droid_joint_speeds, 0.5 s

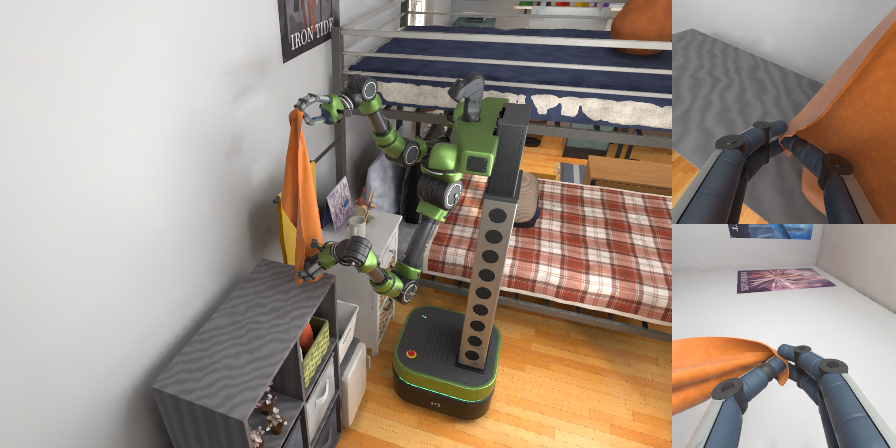R joints -63 95 55 -2 -86 1, 454 498 1549, 46 85 25, -12 -22 97, 0, tips 0 -5 145, 12 2 147, -12 3 147. L joints 65 24 124 72 -110 83, 448 597 1022, 73 33 -60, 43 -90 4, 0, tips 0 3 146, 12 -5 147, -12 -4 147. Torso joints 468. Camera -140 1653 1985, 33 -77 -54, -93 -38 -3

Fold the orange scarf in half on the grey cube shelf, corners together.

[0.03, -0.08, 0.15, -0.08, -0.21, 0.07, 1.00, 0.000, 0.000, 0.000, 0.000, 0.000, 0.000, 0.000, 0.000, 0.000, -0.01, 0.35, -0.44, -0.47, -0.03, -0.60, 1.00, 0.000, 0.000, 0.000, 0.000, 0.000, 0.000, 0.000, 0.000, 0.000, 0.000]
